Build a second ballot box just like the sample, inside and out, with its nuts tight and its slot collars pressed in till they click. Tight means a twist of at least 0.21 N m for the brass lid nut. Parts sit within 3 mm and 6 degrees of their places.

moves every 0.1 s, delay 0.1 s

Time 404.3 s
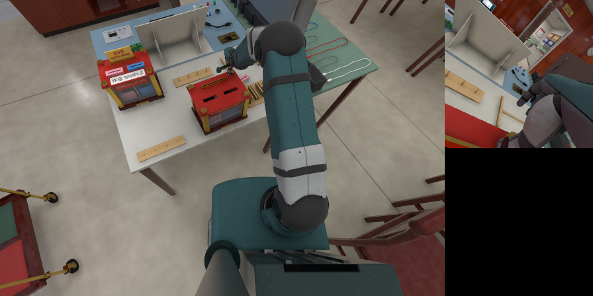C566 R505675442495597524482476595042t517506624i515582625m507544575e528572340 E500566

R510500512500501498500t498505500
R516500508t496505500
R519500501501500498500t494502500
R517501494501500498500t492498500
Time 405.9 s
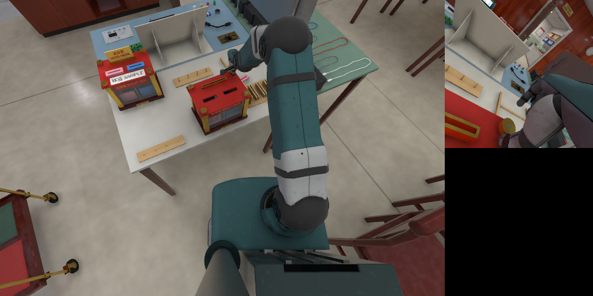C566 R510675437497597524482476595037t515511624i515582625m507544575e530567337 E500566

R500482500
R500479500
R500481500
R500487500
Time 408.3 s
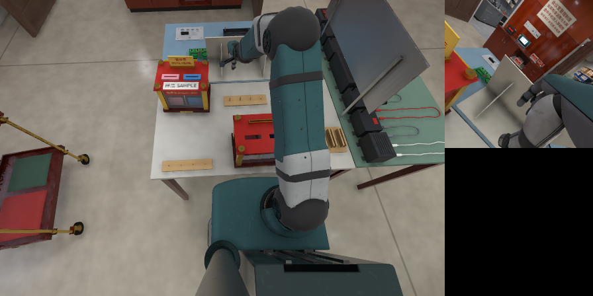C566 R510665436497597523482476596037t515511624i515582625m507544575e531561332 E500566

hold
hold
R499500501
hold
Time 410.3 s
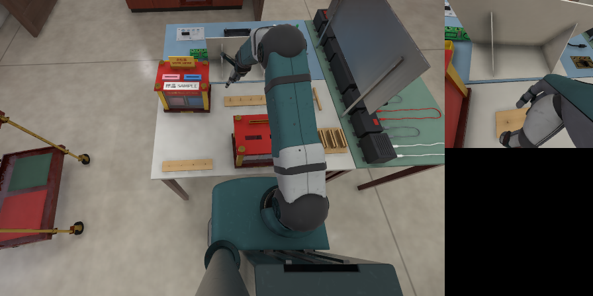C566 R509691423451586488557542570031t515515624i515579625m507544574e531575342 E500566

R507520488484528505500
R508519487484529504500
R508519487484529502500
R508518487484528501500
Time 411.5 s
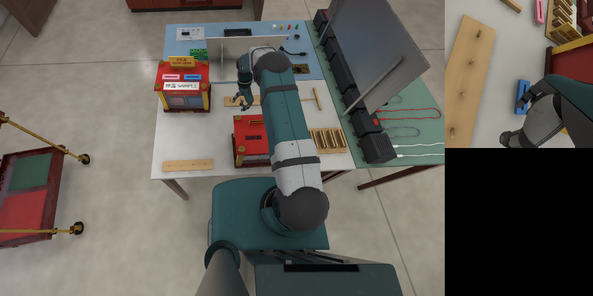C566 R521711405455589504568537436031t515515624i515579625m507544574e532598349 E500566

R511505483486526486500
R511503482486525485500
R511502483487523484500
R510502485488521485500
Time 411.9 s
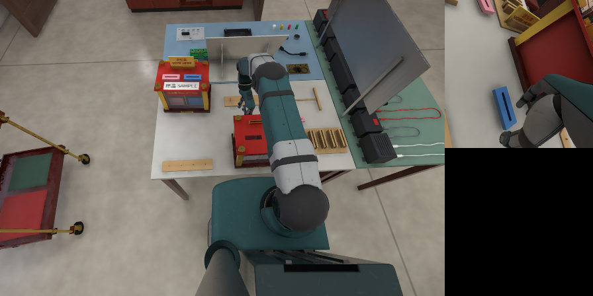C566 R527713397476597498542509410032t515515624i515579625m507544574e533607350 E500566

R507505490492514489500
R503508494495507494500
R501506497
hold
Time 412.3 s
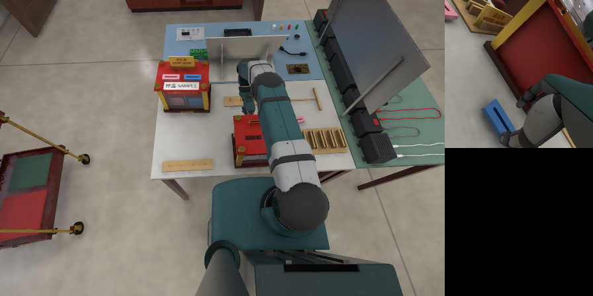C566 R530716393487599492530496405032t515515624i515579625m507544574e533615350 E500566

R500500500500500500500
hold
R500501500
R500505500
R500509500
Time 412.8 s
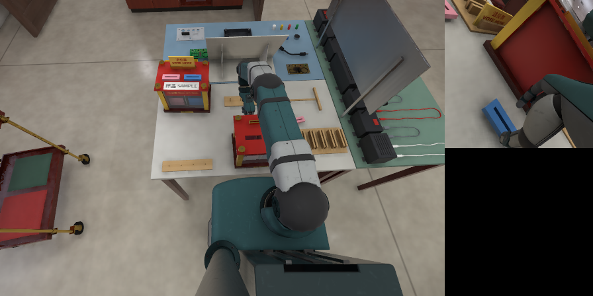C566 R530717393487599492530496405032t515515624i515579625m507544574e533616350 E500566

R500512501
R500513501
R500512500
R500509500
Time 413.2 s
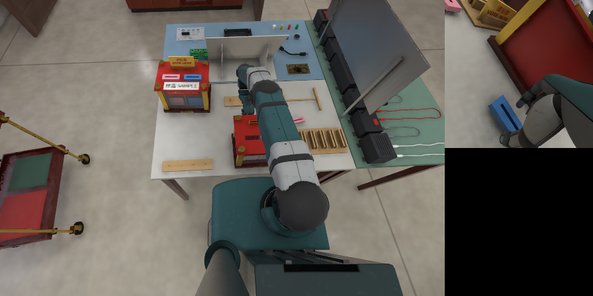C566 R530722394487599492530496405032t515515624i515579625m507544574e533623349 E500566

R500505500
hold
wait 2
Rt500505500i500495500
hold
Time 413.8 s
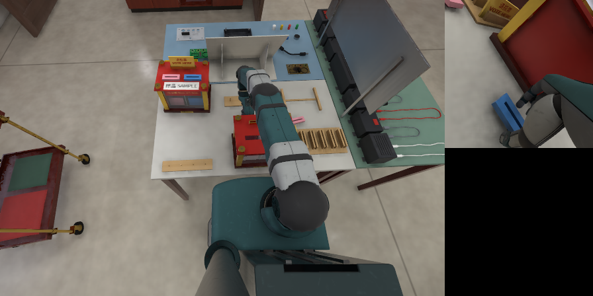C566 R530723394487599492530496405031t515515624i515578625m507544574e533624349 E500566

Rt500505500
Rt500504500i500496500
Rt500504500i500496500
Rt500504500i500496500
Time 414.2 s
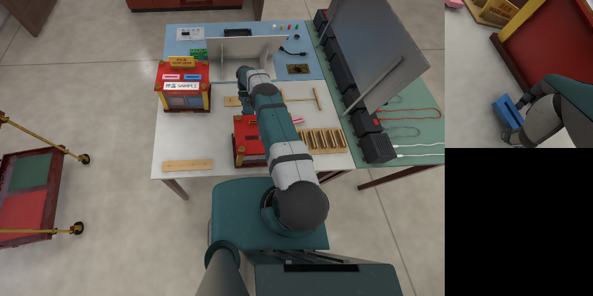C566 R530723394487599492530496405022t515521624i516572625m507544574e533624349 E500566

Rt500504500i500496500
Rt500504500i500496500
Rt499500500i499500500
Rt500505499i500495499m500500499
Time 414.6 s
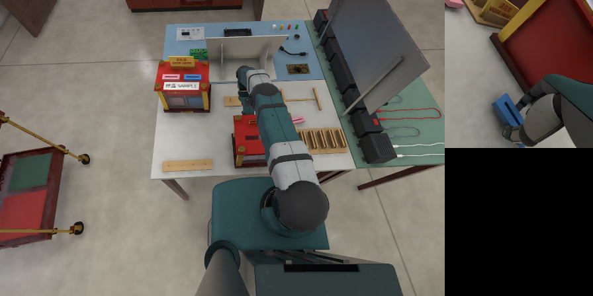C566 R530723394487599492530496405018t515524625i515570626m507544574e533624349 E500566

Rt501511497i501490497m500500497
Rt501514496i502486496
Rt501513497m500500497
Rt501514497i502487497m500500497
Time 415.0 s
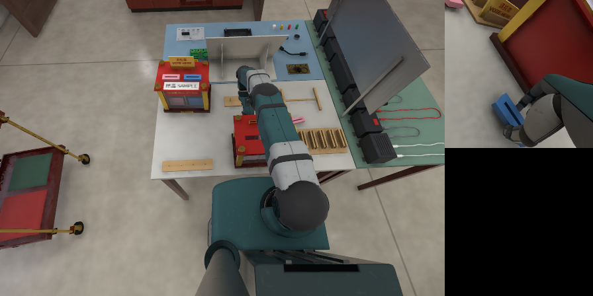C566 R530723394487599492530496405016t515525624i515568625m507544571e533624349 E500566

Rm500500497
Rm500500497
Rm500500497
R501501500499496503500
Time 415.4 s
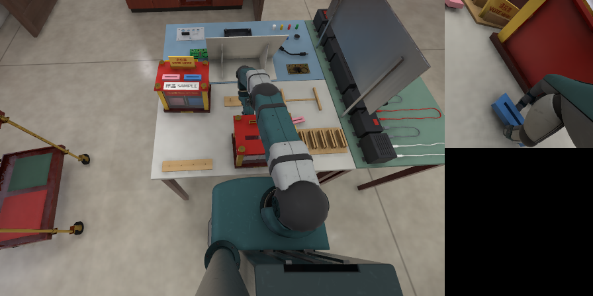C566 R530723394487599492530496405015t515526624i516568625m507544567e533624349 E500566

R502501501496489510500m500500497
R503501502496488511500
R502501501498494506500
R500501500t502513497m500501498
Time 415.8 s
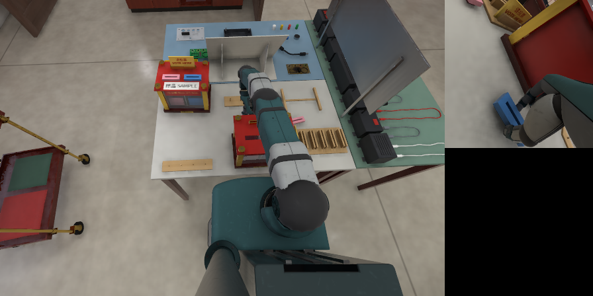C566 R530723394476596485542497409015t515526624i516568625m507544564e534630348 E500566

hold
hold
R500493500
R500483500
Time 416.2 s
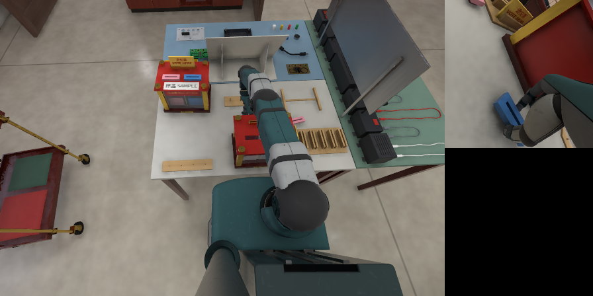C566 R530722394476596485542496409016t515526624i516568625m507545563e534628348 E500566

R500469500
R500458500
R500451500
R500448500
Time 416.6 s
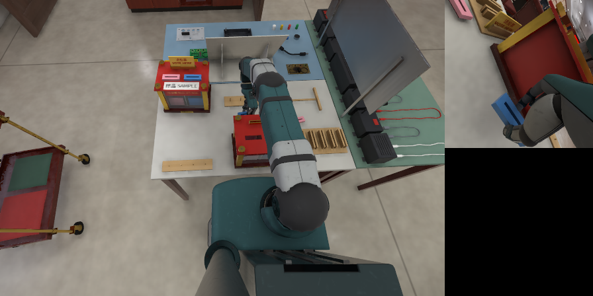C566 R530706394476596486542497409016t515526624i516568625m507545563e534608350 E500566

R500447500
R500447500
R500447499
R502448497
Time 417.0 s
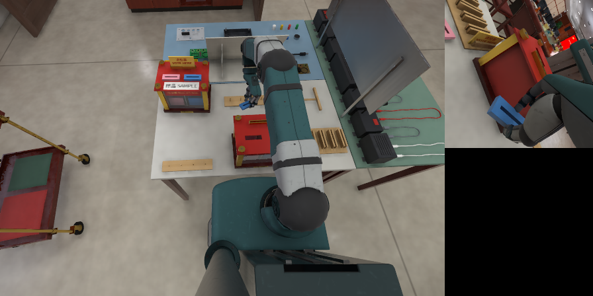C566 R530682394476596486542497409002t516535622i517558623m507545563e535589347 E500566

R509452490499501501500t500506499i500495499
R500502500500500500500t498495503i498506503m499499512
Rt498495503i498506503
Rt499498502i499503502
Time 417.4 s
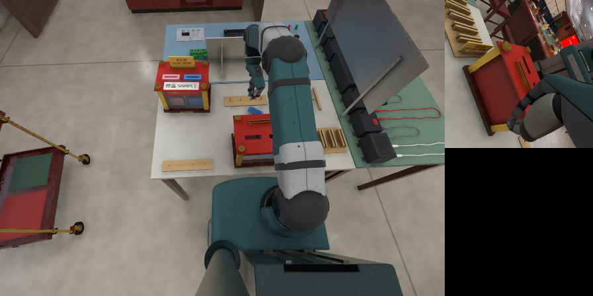C566 R530677393476596486542497409002t515534624i516560625m506543572e535585346 E500566

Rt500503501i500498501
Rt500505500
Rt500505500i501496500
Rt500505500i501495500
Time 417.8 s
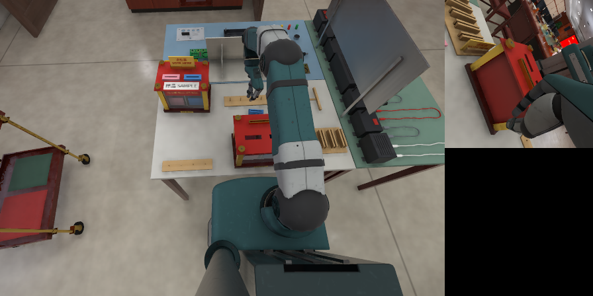C566 R530677393476596486542497409000t515538624i516558626m506544575e535586346 E500566

R500499500t500491500i499506500
R500494499t500477500i499520500
R500490500t500476500i499523500
R500489500
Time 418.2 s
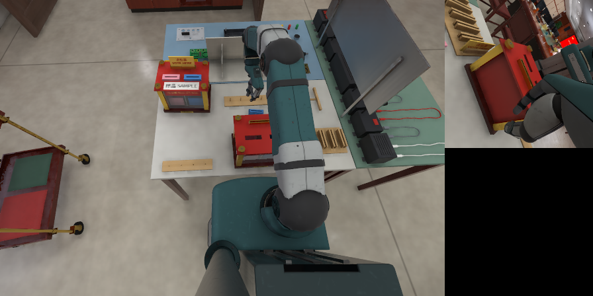C566 R530675393476596486542497409022t515521625i515573626m506544575e535584346 E500566

R500490500
hold
hold
R500500500
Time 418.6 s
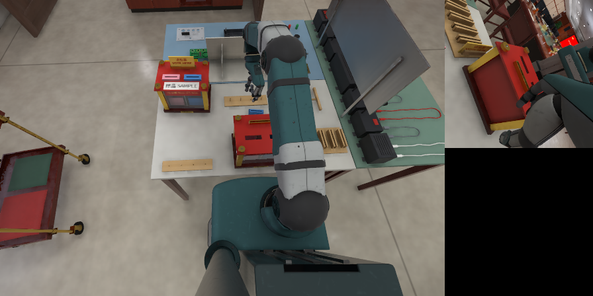C566 R530672393476596486542497409032t515515625i515580626m506544575e535583345 E500566

hold
B500500501
B501500507
B504500518
B507500531
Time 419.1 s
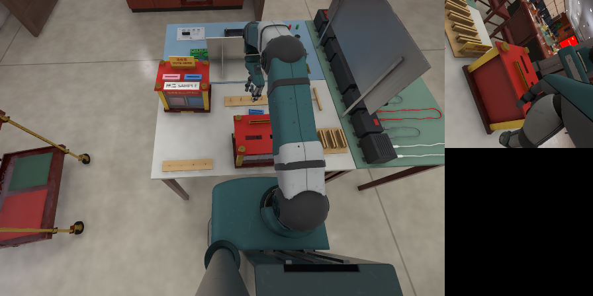C566 R530672393476596486542497409033t515514625i515580626m506544575e534583346 E500566

B509500542
R498500500 B510500552
B512501560
B514501567
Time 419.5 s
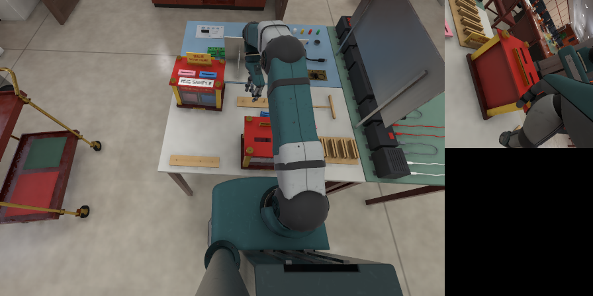C566 R530672393476596486542497409033t515514625i515580626m506544575e532583346 E500566

B515501572
B515501575
R499500500 B516501577
B516501576
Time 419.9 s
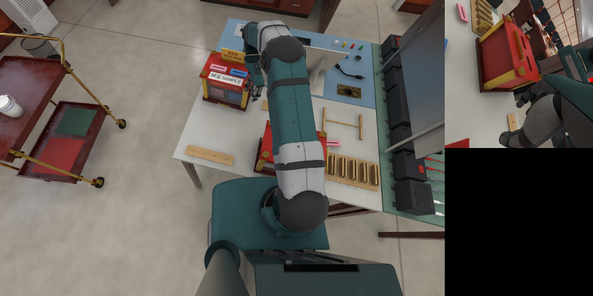C566 R530672393476596486542497409033t515514625i515580626m506544575e532583346 E500566

B515501573
B514501568
B513501562
B511501554
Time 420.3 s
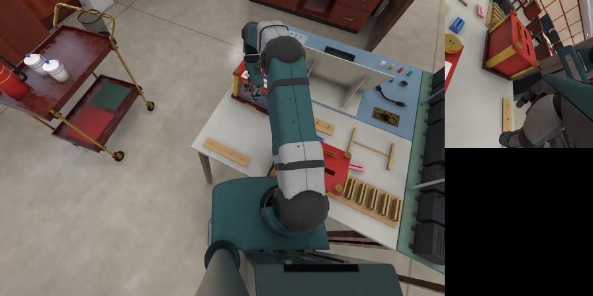C566 R530672393476596486542497409033t515514625i515580626m506544575e532583346 E500566

R501500500 B509501544
B507500533
R502499499 B505500522
B502500511
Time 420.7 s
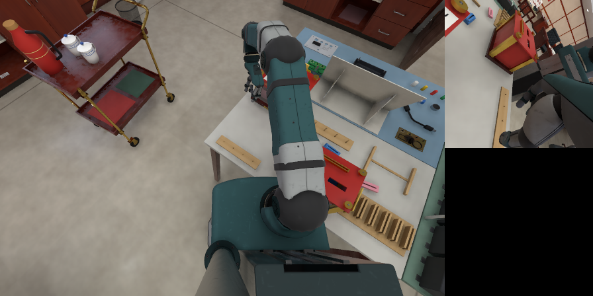C566 R530672393476596486542497409033t515514625i515580626m506544575e534583345 E500566

R502500500
hold
hold
hold
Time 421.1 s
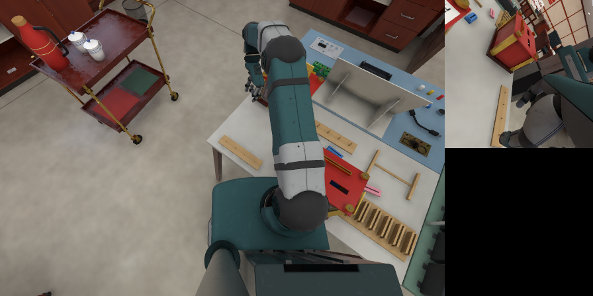C566 R530672393476596486542497409033t515514625i515580626m506544575e535583345 E500566

hold
R503492500500501500500
R508485500500502500500
R524487501500506500500
